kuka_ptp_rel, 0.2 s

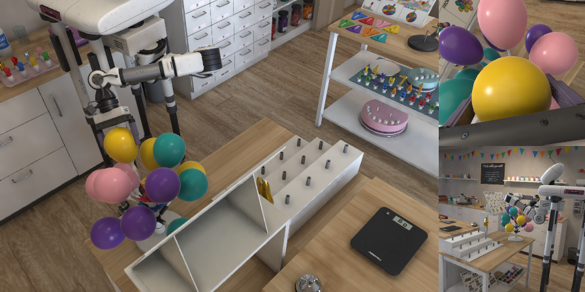R joints -3 114 72 129 102 96 109, 492 -388 1163, 59 -31 -74, -73 -60 -33, 106. Torso joints 687. Base. Camera 1327 -838 2004, -48 53 -70, 77 63 -5

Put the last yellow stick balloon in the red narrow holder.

PTP_REL {A1 0.03, A2 -0.45, A3 2.05, A4 0.64, A5 2.06, A6 -0.93, A7 -0.74}
GRIP(100.5)
